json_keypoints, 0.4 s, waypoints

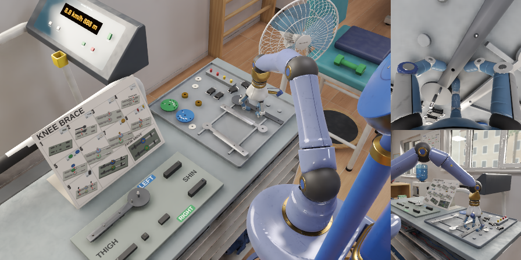R 495 -353 5, 0 0 -100, -1 100 0, 36, tips 0 -28 133, 21 12 132, -21 12 133. Base. Camera -87 742 1138, 44 -53 -72, -76 -65 1
{"arm": {"points": [495.0, -352.8, 124.7, 495.3, -380.9, 4.7, 494.8, -325.2, 4.6], "thumb": [0.0, -28.1, 132.9], "index": [21.4, 12.4, 132.5], "middle": [-21.4, 12.4, 132.6]}, "base": [0.0, 0.0, 0.000]}

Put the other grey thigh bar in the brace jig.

{"arm": {"points": [495.0, -352.9, 123.4, 495.2, -377.3, 3.5, 494.9, -329.1, 3.3], "thumb": [0.0, -27.5, 132.8], "index": [20.5, 11.7, 132.6], "middle": [-12.5, 7.3, 132.9]}, "base": [0.0, 0.2, 0.000]}
